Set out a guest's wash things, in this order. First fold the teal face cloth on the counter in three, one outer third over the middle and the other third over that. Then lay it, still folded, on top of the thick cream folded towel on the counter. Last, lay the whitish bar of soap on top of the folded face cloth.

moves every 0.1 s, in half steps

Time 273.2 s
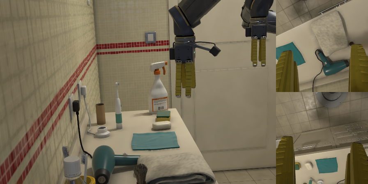C513 R614558599500600500475500403110e636519680 L534566528500600500475500403110e568474456

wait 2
L499500497
L496498492500498500500
L494496485502496501500
L494496481501494503500
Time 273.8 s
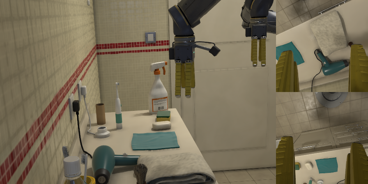C513 R614558599500600500475500403110e636519680 L533566526500600500476500403110e569474454

L493496477501492503500
L491494471502490501500
L491494465502488501500
L490494461502488501500
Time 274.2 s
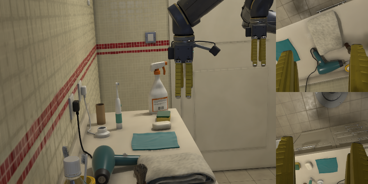C513 R614558599500600500475500403110e636519680 L532565521499600502483502401110e572476449

L491494459501486503500
L490496454502484501500e519522456
L491500453504484501500
L491502451504484499500
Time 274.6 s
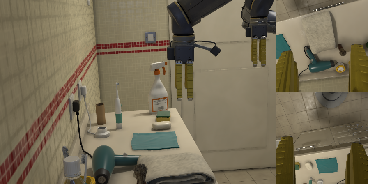C513 R614558599500600500475500403110e636519680 L530564511498600504494504400110e576480439

L493504451504484499500
L495508452504482499500e522534453
L495514452504482499500e521544450
L496518454507482498500e520548452
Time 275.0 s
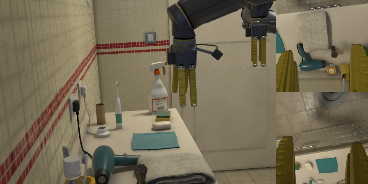C513 R614558599500600500475500403110e636519680 L529566501497600508506508400110e581488429

L499520460508484496500e519550456
L501524465508484496500e516556459
L502530469506486496500e512560464
L502534475506486494500e509564467
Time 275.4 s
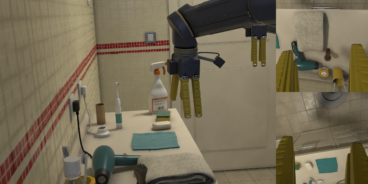C513 R614558599500600500475500403110e636519680 L529570493499599513517513402110e584499420

L503536484509488492500e505568472
L504538493509488492500e501572477
L504540501506490494500e497574484
L503542510506492494500e491574490
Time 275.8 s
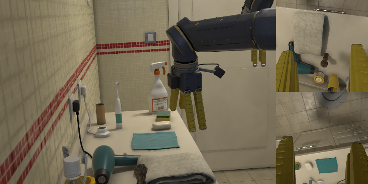C513 R614558599500600500475500403110e636519680 L529578492502598520527518405110e585514415

L502542518507496492500e486574497
L503540528507498492500e481574506
L502540537506498494500e477574513
L502536545506500494500
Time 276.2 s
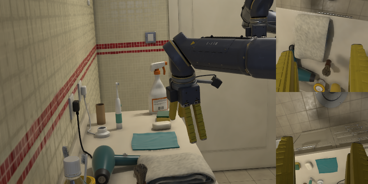C513 R614558599500600500475500403110e636519680 L530587497507597525530522407110e581529416

L499530552506502496500
L500530557504504495500e464560532
L500524561501506496500e462552538
L499516565501506496500e458544543
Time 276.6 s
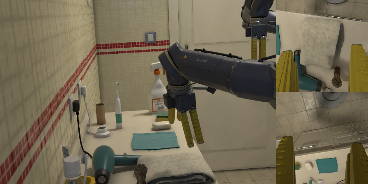C513 R614558599500600500475500403110e636519680 L530593508511595528528524407110e574542423

L498512567501508498500e457538547
L498508569500508500500e458530549
L498504569499508502500e457524553
L498500569497510503500e459516554
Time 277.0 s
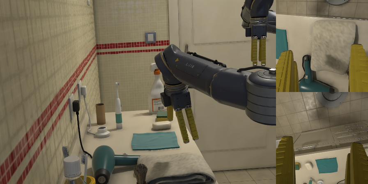C513 R614558599500600500475500403110e636519680 L529595522513595527523523406110e565549433

L498496567497510503500e458510555
L499492565496510505500e461504554
L498488561496510505500e463500553
L498486556496510507500e466494552
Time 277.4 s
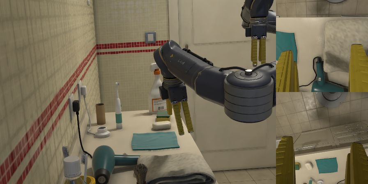C513 R614558599500600500475500403110e636519680 L529593536512597523515521403110e556550445

L499484554496508507500e468490550
L497484552496508507500e471488549
L499482548495508509500e473486548
L499482542495506509500e477484543
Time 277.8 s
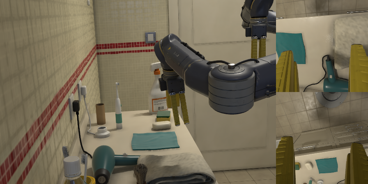C513 R614558599500600500475500403110e636519680 L528590547509598519508518402110e550547455

L498482537495506509500e480482540
L497482533496506507500e482482536
L499484529496504507500e485482533
L500486525496504505500e486484529
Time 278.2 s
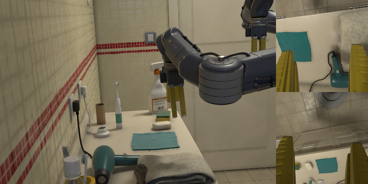C513 R614558599500600500475500403110e636519680 L528586554504599515504515401110e546544463

L499486523496504505500e490486524
L498488518498504506500e491488520
L500490513498502506500e493490515
L501494509e497492509
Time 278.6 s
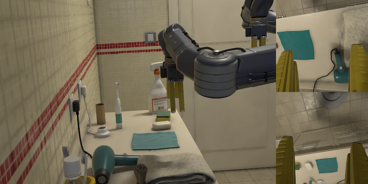C513 R614558599500600500475500403110e636519680 L528584558500599513501513401110e544541467

hold
L499500502
hold
hold
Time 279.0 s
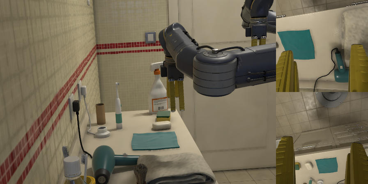C513 R614558599500600500475500403110e636519680 L528583558500599512501512401110e544540468

L494530525500502500460
L488560549500502500460
L485578563498500499460
L483576562500500500460
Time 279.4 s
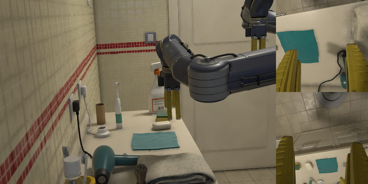C513 R614558599500600500475500403110e636519680 L525595568501599512500512401091e542546476

L482576559501500503460
L481578557501500503460
L476574547501500503463
L472572533e506552538
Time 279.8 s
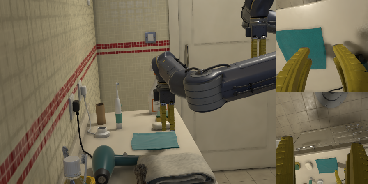C513 R614558599500600500475500403110e636519680 L521611579500599512500512401044e541556487

L463568517
L462562506
L473538499
L490516499
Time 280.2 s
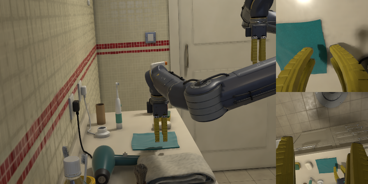C513 R614558599500600500475500403110e636519680 L515621580500599512500512401036e542564491

hold
L500500500500500500500
hold
hold
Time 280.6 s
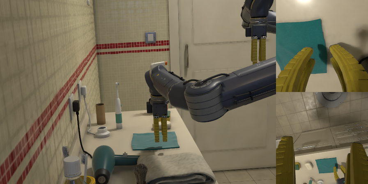C513 R614558599500600500475500403110e636519680 L514621580500599512500512401036e542564491

L481516494
L466532488
L468542487
L482536492
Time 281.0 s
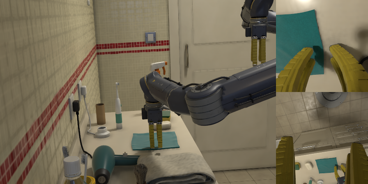C513 R614558599500600500475500403110e636519680 L510626578500599512500512401036e543566492

L493522496
L496508499
hold
hold
L500502500
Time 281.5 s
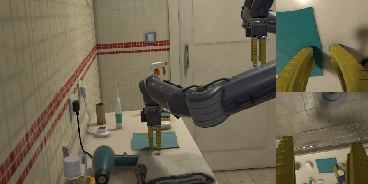C513 R614558599500600500475500403110e636519680 L509629578500599512500512401036e544568492

L500506500
L500508500
L500510500
L500512500
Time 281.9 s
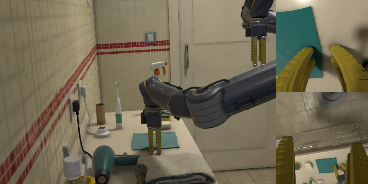C513 R614558599500600500475500403110e636519680 L509631578500599512500512401036e544569492

L500512500
L500512500
L500514500
L500500500
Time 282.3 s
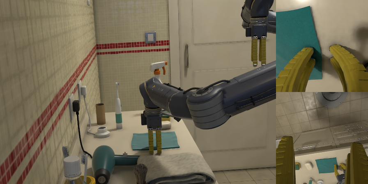C513 R614558599500600500475500403110e636519680 L509632577500599512500512401035e544569492

hold
hold
hold
L500500500
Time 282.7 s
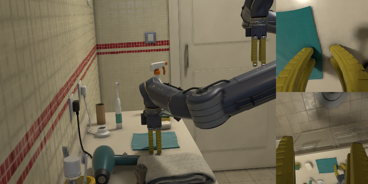C513 R614558599500600500475500403110e636519680 L509632578500599512500512401036e544569492

hold
L500504500
L499508502
L499510502500500500464
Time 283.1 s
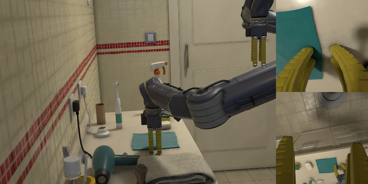C513 R614558599500600500475500403110e636519680 L509632578500599512500512401036e544569492

hold
hold
hold
hold
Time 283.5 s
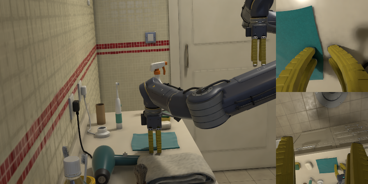C513 R614558599500600500475500403110e636519680 L509632577500599511500511401021e544569492

hold
hold
L500504500
L500508500
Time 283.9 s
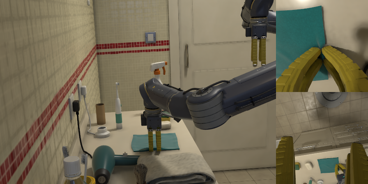C513 R614558599500600500475500403110e636519680 L508633578500599512500512401000e544570492

L502510501
L502512501
hold
L500512500
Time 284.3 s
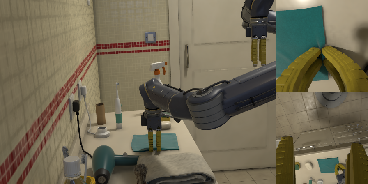C513 R614558599500600500475500403110e636519680 L508633578500599512500512401000e544570492

hold
hold
L502512501
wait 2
L502488507487500500500
L504476514477500501500
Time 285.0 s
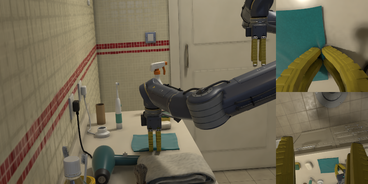C513 R614558599500600500475500403110e636519680 L509632578500600510500510400000e544569494

L503468528470500501500
L501466534466500499500
L499468546464500500500
L499474552464500500500
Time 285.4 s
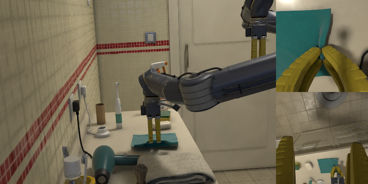C513 R614558599500600500475500403110e636519680 L509626585500599487500487401000e541561513

L500484555466500501500
L499496552470500501500
L500512549474500502500
L500522542480500502500
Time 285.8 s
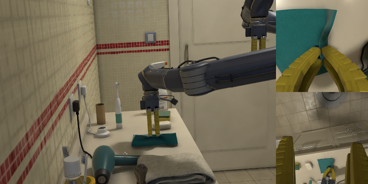C513 R614558599500600500475500403110e636519680 L509625596501594466500466406000e545557539

L500528538487500502500
L501530530491502501516
L502522518493502502500
hold
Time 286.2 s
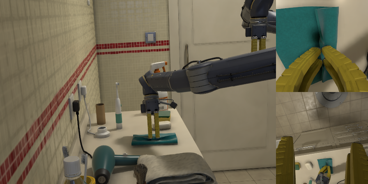C513 R614558599500600500475500403110e636519680 L509630602500591459500459409000e552560554

hold
L500500500502500501500
hold
L499504502
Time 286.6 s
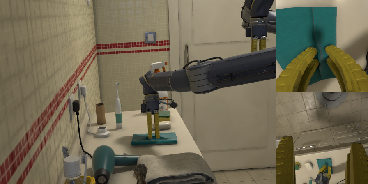C513 R614558599500600500475500403110e636519680 L509630602500591459500459409017e552559553

L501496509
L502486518500500500517
L503474528502500501500
L505466535506500500500
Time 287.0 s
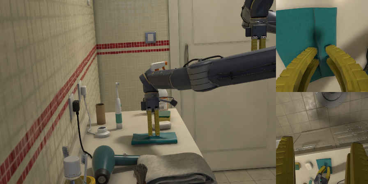C513 R614558599500600500475500403110e636519680 L509627605500591460500460409017e554558557

L512474546519500500500
L519486555532500500500
L523494556538500500500
L523494556536500500500
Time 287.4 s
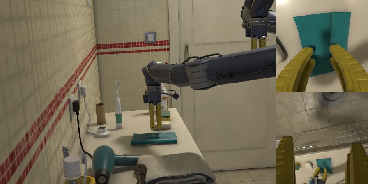C513 R614558599500600500475500403110e636519680 L512623616499597477500477403035e551556553

L515496537524500498500
hold
hold
hold
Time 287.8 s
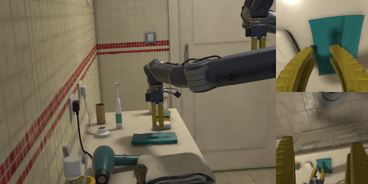C513 R614558599500600500475500403110e636519680 L514623620500599487500487401035e550557550

L481514513502500501500
L464526524
L463532528500502500500
L472530520
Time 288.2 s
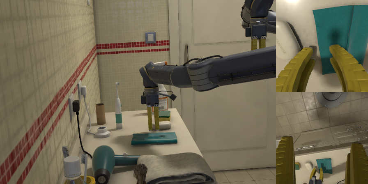C513 R614558599500600500475500403110e636519680 L509627624501599488499488401035e555558560

L484530511
L492530506
L496520501
hold
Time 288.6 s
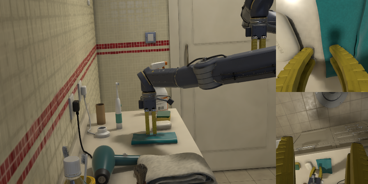C513 R614558599500600500475500403110e636519680 L507632626500599488499488401034e560559567

hold
hold
L499508497
L499510497499500502465
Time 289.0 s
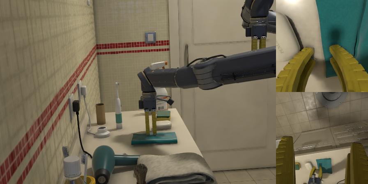C513 R614558599500600500475500403110e636519680 L507632626500599488499488401034e560559567

hold
hold
hold
hold
